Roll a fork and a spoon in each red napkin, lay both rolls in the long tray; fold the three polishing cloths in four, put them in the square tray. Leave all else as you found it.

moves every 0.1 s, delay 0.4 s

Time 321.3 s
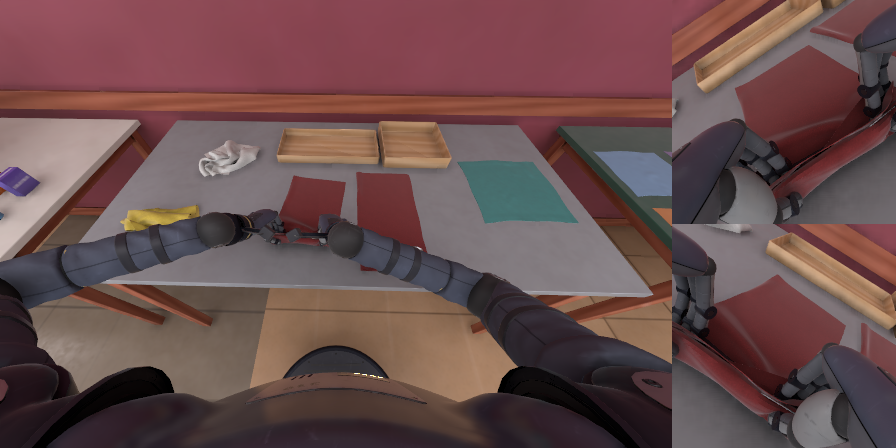C554 R487641338479598502495497600000t515539624i521554627m504553625r487563621l473549609e574615287 L455641341520598499477504403006t516467624i521445625m504446625r487445621l472449609e372579275 E500554

R501499504489499501500 L501498504489500501500m500503499
R500498504489500501500 L500497504489500501500
R500498504489500501500t500507498 L500498504489500501500t500491498
R501498504488500501500 L501499504489500501500
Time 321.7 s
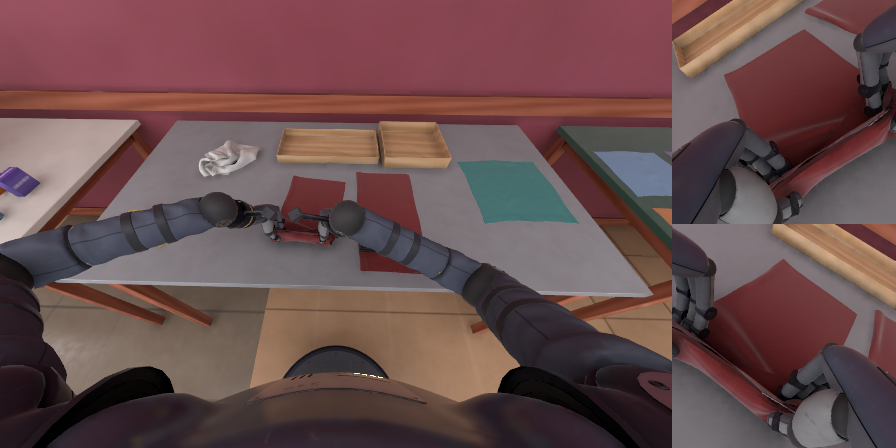C554 R487640339478596485495514599000t515539625i521554627m504554625r487563621l473549609e572612291 L455640342519596482478486403006t516467624i521445625m504446625r487445621l473449609e374575282 E500554

R501498504488500501500 L501498504488500501500i500506498
R500499504489500501500 L501498504488500501500
R500499503491500501500 L500499503491500501500l500501500
R500499502494500500500 L500499502494501501500
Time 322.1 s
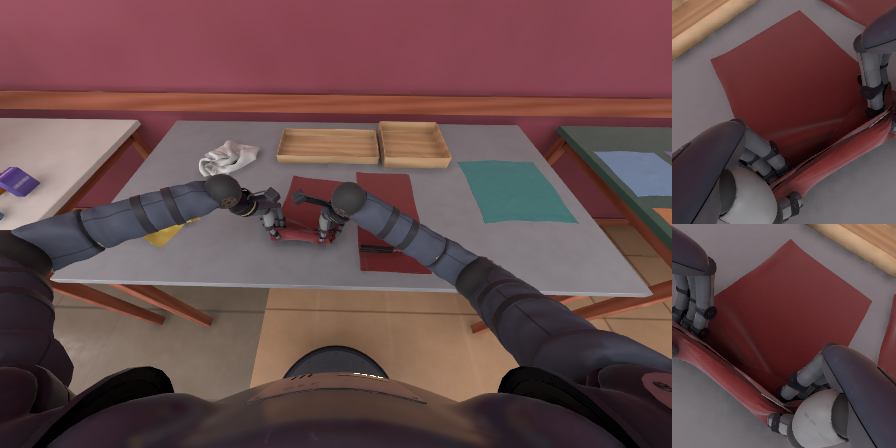C554 R487639340476592469494531595000t515538625i522553627m504553625r487563621l473549609e570610294 L456639343518592465478470407006t516467624i521445625m503446625r487445621l473449609e378574287 E500554

R500499501497499500500 Lm501503499
L500499500499500500500
L500500500
hold
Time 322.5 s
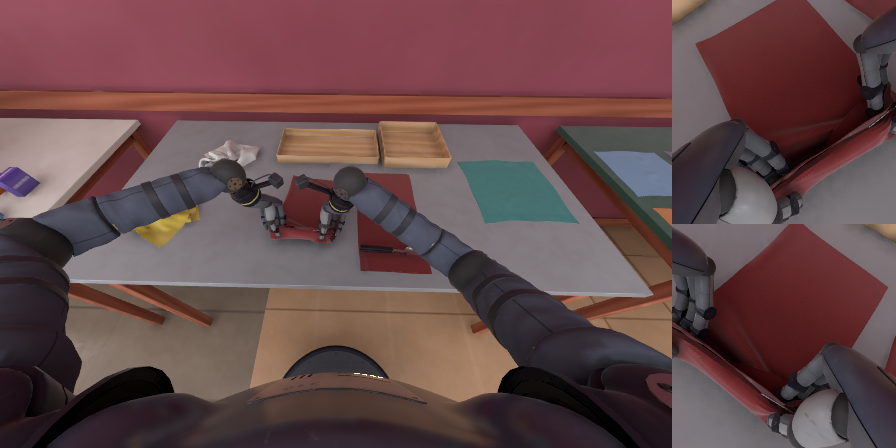C554 R487639341475586455494545589000t515538625i522553626m504553625r487563621l473549609e567608297 L456639344517586451478455413006t516467624i522445625m503446625r487445621l473450609e382574292 E500554

hold
hold
hold
R501500501497500500500 L500500502497500500500
R501500504493500500500 L500500504494500501500
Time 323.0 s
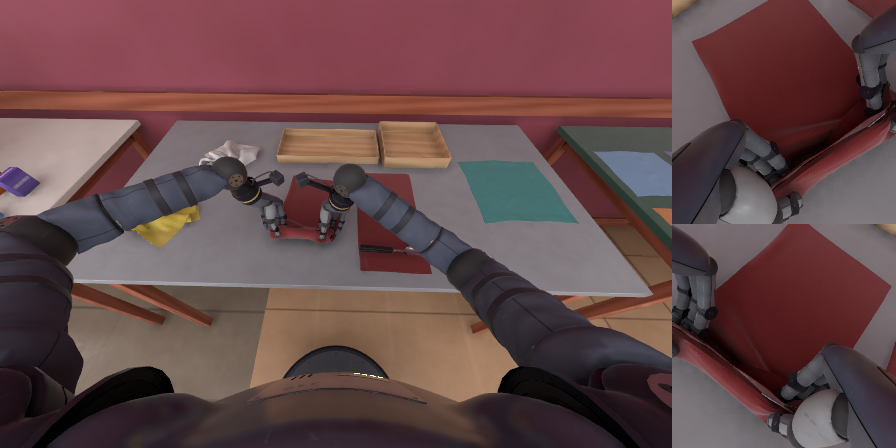C554 R487638341475585453493547588000t515538625i522553626m504553625r487563621l473549609e566607298 L456638344516585450478453414006t516467624i522445625m504446625r487445621l473450609e383574293 E500554

R501501506490500501500 L501501506491500501500
R500501507489500501500 L501501507488500501500
R500501507488500501500e494488512 L501500508488500501500i499506498
R501500507488500501500e496484514 L501501507488500501500t500490497e518499516
R501500507488500501500e493487511 L501501507488500501500
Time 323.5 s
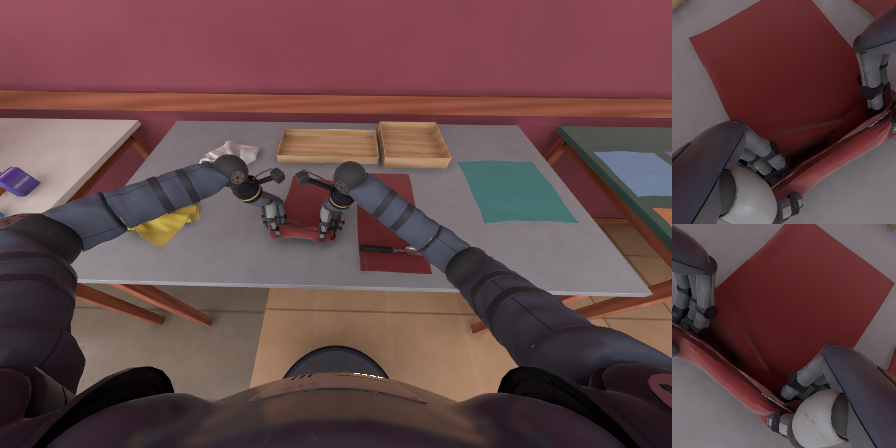C554 R488638342475582449493551586000t515538625i522553626m504553625r487563621l473549609e565607299 L456638345516583446479449416006t516467624i522445625m504446625r487445621l473450609e385574295 E500554

R501501507488500501500t501508498 L500501507488500501500r500499501
R501501508488500501500 L501502507488500501500
R500501507489500501500 L501502507488500502500
R501503506490500501500m500499500 L501503506489500501500
